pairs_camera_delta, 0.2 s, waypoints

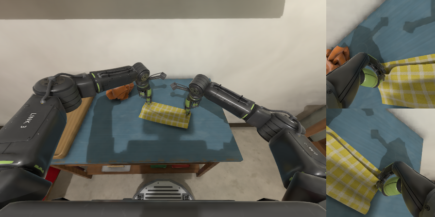R 135 21 669, -8 86 50, 20 -48 85, 0, tips 17 44 122, 23 54 124, 7 52 124, -10 43 56, -22 42 51. L -86 -37 714, 4 88 47, 8 46 -88, 0, tips 16 -42 123, 24 -55 125, 6 -54 124, -10 -43 56, -22 -42 51. Base. Head 0 51. Camera 1330, 0 -62 -78

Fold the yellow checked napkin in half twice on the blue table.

R: position x=+1 y=-3 z=+4 rotation rx=-0.1 ry=+0.3 rz=+0.5 grip=+1 thumb thumb_x=+1 thumb_y=+10 thumb_z=-4 index index_x=-1 index_y=-5 index_z=-2 middle middle_x=-1 middle_y=-6 middle_z=-3 ring ring_x=+0 ring_y=+0 ring_z=+0 little little_x=+1 little_y=-1 little_z=+0 | L: position x=+1 y=-2 z=+4 rotation rx=+0.0 ry=+0.2 rz=+0.2 grip=+1 thumb thumb_x=+1 thumb_y=-12 thumb_z=-5 index index_x=-2 index_y=+8 index_z=-3 middle middle_x=+0 middle_y=+5 middle_z=-3 ring ring_x=+0 ring_y=+0 ring_z=+0 little little_x=+1 little_y=+1 little_z=+1 | base forward=+0 left=+0 turn_left=+0.0 | head pan=+0.0 tilt=-0.1
